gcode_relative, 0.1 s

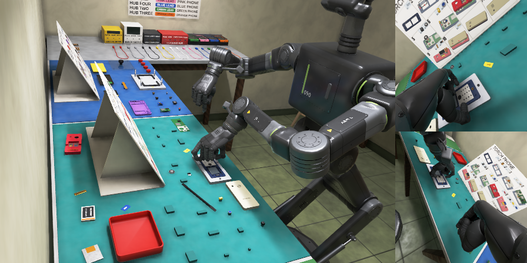R 358 -284 99, 0 1 -100, 82 57 0, 0, tips 21 44 80, 17 48 125, 6 43 75, -10 40 66, -22 39 60. L 438 -41 17, -1 2 -100, -100 2 1, 30, tips 16 -16 107, 16 -78 107, 6 -43 70, -10 -41 61, -21 -40 56. Base. Camera 908 789 634, -39 -79 -47, -92 39 12

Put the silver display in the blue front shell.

T2 G91 G1 X0.4 Y0.2 Z8.0 A0.0 B0.0 C0.0 S29.1
T2 M100 (middle) 0.0 0.1 0.9
